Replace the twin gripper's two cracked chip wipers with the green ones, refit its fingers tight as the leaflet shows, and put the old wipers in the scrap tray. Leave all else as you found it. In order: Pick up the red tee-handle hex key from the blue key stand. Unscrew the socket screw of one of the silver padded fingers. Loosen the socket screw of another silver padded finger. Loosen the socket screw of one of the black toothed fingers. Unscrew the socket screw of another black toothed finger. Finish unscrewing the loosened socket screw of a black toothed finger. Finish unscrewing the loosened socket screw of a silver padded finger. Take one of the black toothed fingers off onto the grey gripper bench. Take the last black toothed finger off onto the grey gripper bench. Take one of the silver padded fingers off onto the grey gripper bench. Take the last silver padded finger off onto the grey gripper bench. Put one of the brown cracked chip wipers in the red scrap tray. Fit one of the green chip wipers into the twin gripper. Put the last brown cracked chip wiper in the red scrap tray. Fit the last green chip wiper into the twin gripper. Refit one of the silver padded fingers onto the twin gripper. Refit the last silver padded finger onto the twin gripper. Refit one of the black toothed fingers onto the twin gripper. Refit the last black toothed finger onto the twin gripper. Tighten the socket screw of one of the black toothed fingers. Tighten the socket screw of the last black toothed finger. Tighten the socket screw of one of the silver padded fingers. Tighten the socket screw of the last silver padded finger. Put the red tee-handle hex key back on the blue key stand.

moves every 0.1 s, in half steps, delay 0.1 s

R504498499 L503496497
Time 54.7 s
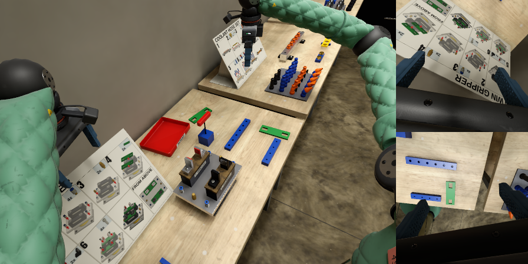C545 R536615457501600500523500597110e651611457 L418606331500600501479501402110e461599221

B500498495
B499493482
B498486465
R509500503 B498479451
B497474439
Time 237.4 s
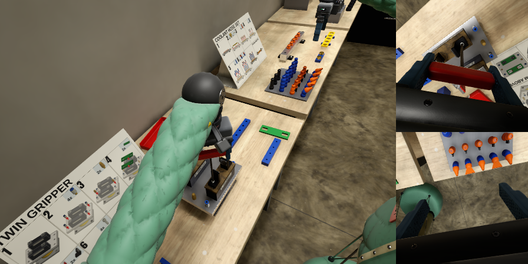C545 R616615493501600499555500584110e724611454 L493628345501600501401501484083e451607230

L501504498500500500500
hold
hold
L501498498500454500500e501488498
L501498498501408498500
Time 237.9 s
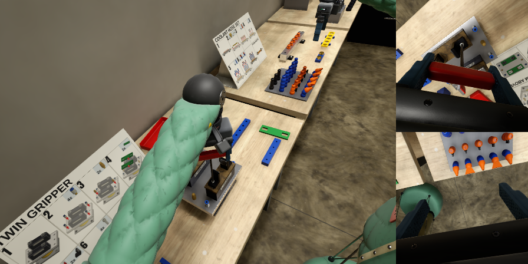C545 R616615493501600499555500584110e724611454 L493629345500600500402500481083e451607231

L502498496502388501500e507470494
L504498497502390501500
L504498497503386499500e509470495
L501498498501388498500
L501500498503388499500e509472495
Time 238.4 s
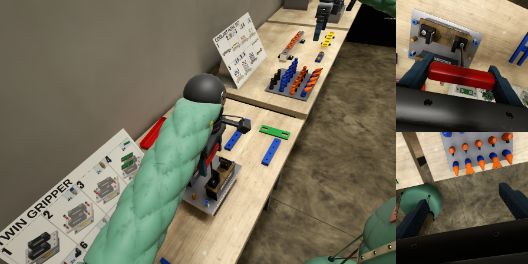C545 R616615493501600499555500584110e724611454 L493629345499600500464500407083e453599228

L501500498503388499500
L501500498503386499500e510470493
L501500498503386499500
L503500499502386501500e510468498
L503500499502388501500
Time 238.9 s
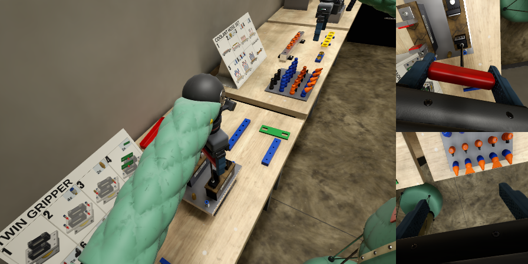C545 R616615493501600499555500584110e724611454 L493629345499600500562500421083e456590225

L501500498503388499500e512468497
L499498497503384499500
L501498498502388501500e515466501
L501498498502388501500
L501498498502386501500e518462504
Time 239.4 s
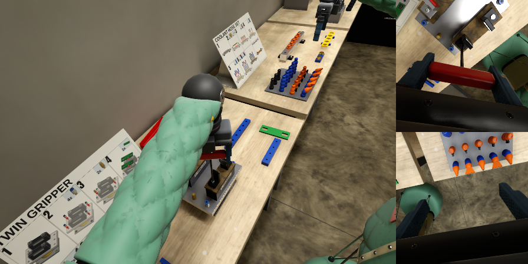C545 R616615493501600499555500584110e724611454 L492629345499600499599501512083e460581223

L501500498502388501500
L503500499500388500500e517460506
L501500498500388500500
L501500498500388500500
L501498498502388501500e522460504
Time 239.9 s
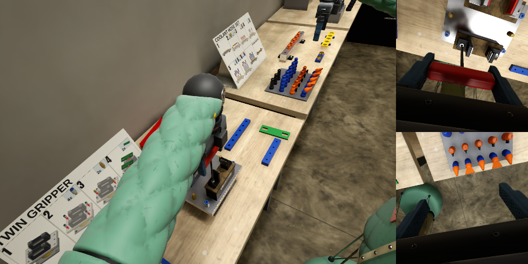C545 R616615493501600499555500584110e724611454 L493629345500600499541501591083e465570222

L501498498502386501500
L501498498502386501500e527456508
L501498498502386501500
L501498498502396501500e529456509
L501494498503440499500
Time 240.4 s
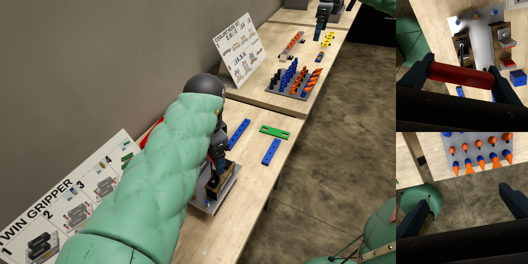C545 R616615493501600499555500584110e724611454 L493629345500600499443501582083e473559221

L501488498501490498500
L501470498501524498500
L503458499502542501500
L504468497502570501500
L503486495500596500500e471538511
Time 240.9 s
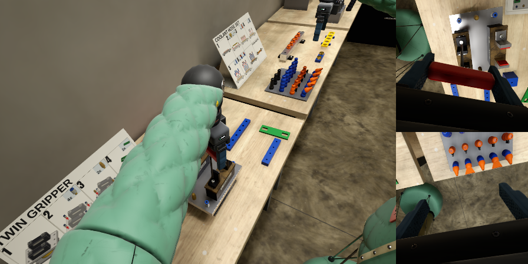C545 R616615493501600499555500584110e724611454 L493623345500600500447500585083e475556220

L500498496500610500500e467546513
L499500497500612500500
L502500496500616500500e469548514
L500498496500614500500
L502498496500612500500e474544514
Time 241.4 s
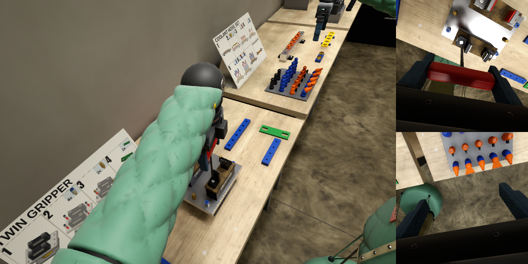C545 R616615493501600499555500584110e724611454 L493623345500600499544501590083e467567221

L500498496500614500500
L500498496500614500500e477542516
L502500496500614500500
L502498496500614500500e478540518
L502498496500616500500
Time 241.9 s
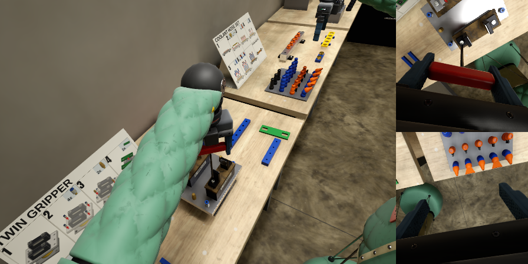C545 R616615493501600499555500584110e724611454 L493623345499600500600501508083e462578223

L502498496500612500500e482538516
L501500498500612500500
L499496497500614500500e483540518
L499496497500612500500
L500498496500612500500e484540519
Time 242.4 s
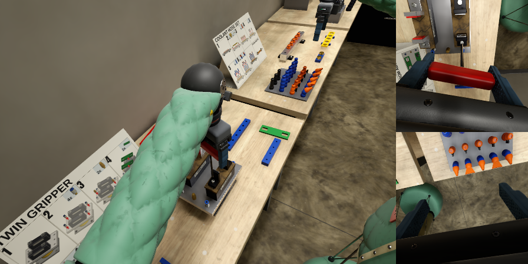C545 R616615493501600499555500584110e724611454 L493623345499600501559501419083e457588225

L499498497500616500500e486538520
L499498497500614500500
L498496499500614500500e487536523
L501498498500612500500
L501496498500614500500e489534524
